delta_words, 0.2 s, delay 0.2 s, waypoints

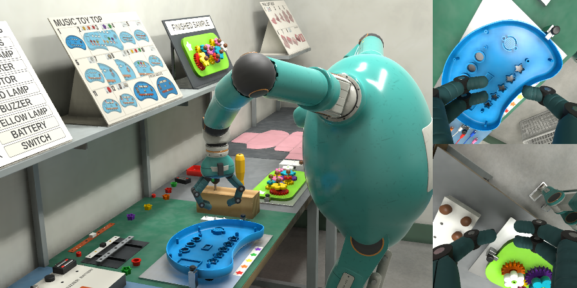R 358 626 2098, 0 100 0, 28 0 -96, 22, tips 0 -20 129, 12 20 130, -12 19 130. L -11 554 1457, 0 100 0, 98 0 22, 44, tips 0 31 129, 12 -30 130, -12 -30 131. Base. Camera 677, -1 25 97, 100 3 0

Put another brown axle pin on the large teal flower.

R left 9 up 1 away 53 tipaway 0 open 1t500500500i500500500m500500500 L up 1 close 1t500499500i500501500m500501500 B500500500
